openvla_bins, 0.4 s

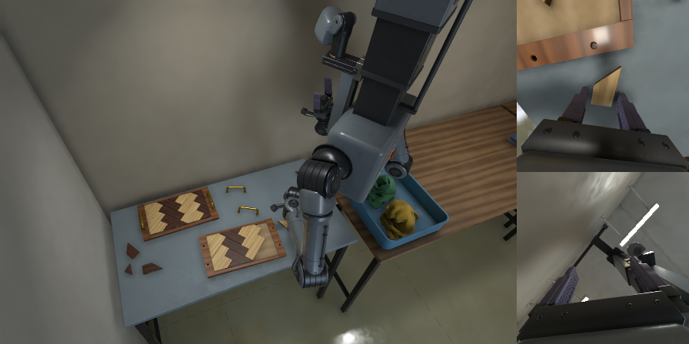R 260 -341 1310, -18 -64 -75, -51 71 -49, 94. L 148 236 1501, -4 66 75, 6 -75 66, 52. Camera 1305, 4 -66 -75

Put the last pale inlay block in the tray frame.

128 128 128 128 128 128 255 128 130 132 128 128 128 142
